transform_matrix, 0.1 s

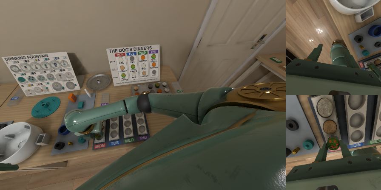R 355 102 66, -1 0 -100, -39 -92 0, 39. L 349 432 160, 0 0 -100, 40 -91 0, 69. Base. Camera 94 -40 638, 50 -32 -80, -54 -84 0
right matrix: 0.922 -0.387 -0.007 0.355 -0.387 -0.922 0.005 0.102 -0.008 -0.002 -1.000 0.066; gripper: 0.039
left matrix: 0.915 0.404 0.004 0.349 0.404 -0.915 0.000 0.432 0.004 0.002 -1.000 0.160; gripper: 0.069
base: 0.000 0.000 0.000

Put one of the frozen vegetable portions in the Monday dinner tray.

right matrix: 0.922 -0.387 -0.005 0.354 -0.387 -0.922 0.005 0.102 -0.007 -0.003 -1.000 0.065; gripper: 0.035
